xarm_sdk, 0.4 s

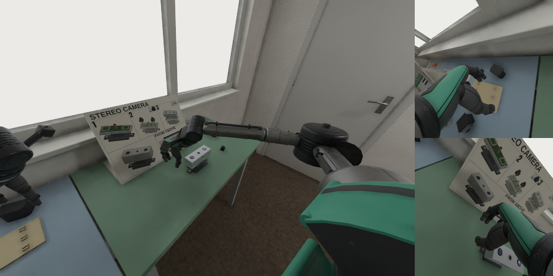R 548 -199 105, 0 1 -100, 95 30 0, 42, tips 15 18 124, 23 75 126, 6 75 125, -10 40 66, -22 39 59. L 580 214 125, 1 0 -100, -49 -87 0, 70, tips 15 -4 124, 24 -89 126, 7 -89 125, -10 -41 66, -21 -40 59. Base. Camera 144 -52 508, 66 -51 -55, -57 -82 9
right.set_servo_cartesian([547.9, -199.2, 104.7, 179.9, -0.4, 107.3])
right.set_gripper_position(372)
right.move_thumb(15.2, 18.3, 124.0)
right.move_index(23.4, 75.4, 125.6)
right.move_middle(6.4, 75.1, 125.1)
right.move_ring(-9.7, 40.3, 65.8)
right.move_little(-21.7, 39.2, 59.4)
left.set_servo_cartesian([580.3, 214.5, 125.4, 180.0, -0.4, -29.3])
left.set_gripper_position(623)
left.move_thumb(14.7, -3.8, 124.4)
left.move_index(23.9, -88.8, 125.7)
left.move_middle(6.7, -89.4, 125.2)
left.move_ring(-9.7, -40.6, 65.6)
left.move_little(-21.0, -39.5, 59.2)
base.move(0.0, 0.0, 0.0)

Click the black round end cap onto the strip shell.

right.set_servo_cartesian([548.1, -199.5, 104.7, 180.0, -0.4, 107.3])
right.set_gripper_position(368)
right.move_thumb(15.4, 18.3, 124.0)
right.move_index(23.4, 76.0, 125.5)
right.move_middle(6.4, 75.2, 125.1)
right.move_little(-21.4, 39.2, 58.9)
left.set_servo_cartesian([646.1, 268.5, 88.9, 180.1, -0.1, -12.6])
left.set_gripper_position(625)
left.move_thumb(14.6, -3.9, 124.4)
left.move_index(23.9, -89.0, 125.7)
left.move_middle(6.6, -88.8, 125.2)
left.move_ring(-9.7, -40.6, 65.7)
left.move_little(-20.8, -39.5, 59.2)
